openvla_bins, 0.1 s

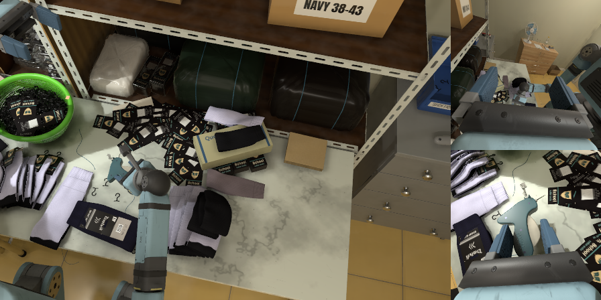R -296 70 1171, -64 -12 76, 59 -71 39, 51. L -391 -241 813, 91 41 -8, -38 75 -54, 94. Camera 1170, 4 -45 -89

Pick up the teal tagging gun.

128 128 128 128 128 128 133 128 128 128 128 128 128 255
